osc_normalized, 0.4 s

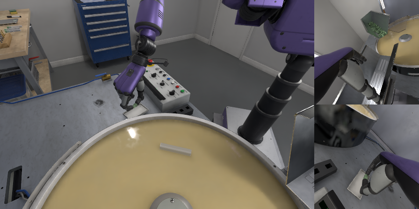R 411 -875 759, 0 1 -100, 91 -40 0, 10, tips 30 56 195, 30 106 198, 11 78 110, -18 74 98, -39 73 89. L 652 -124 1189, 0 0 -100, -100 0 0, 168, tips 26 18 216, 37 -182 218, 7 -183 219, -22 -184 213, -49 -181 180. Camera 1017 -583 1379, -72 -18 -67, -26 97 1

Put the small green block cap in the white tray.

[-0.009, -0.007, -0.073, 0.000, 0.000, 0.000, 1.00, 0.000, 0.000, 0.000, 0.000, 0.000, 0.000, 0.000, 0.000, 0.000, 0.000, 0.000, 0.000, 0.000, 0.000, 0.000, 0.000, 0.000, 0.000, 0.000, 0.000, 0.000, -1.00, 0.000, 0.000, 0.000, 0.000, 0.000, 0.000, 0.000, 0.000, 0.000, 0.000, 0.000, 0.000, 0.000, 0.000, 0.000]
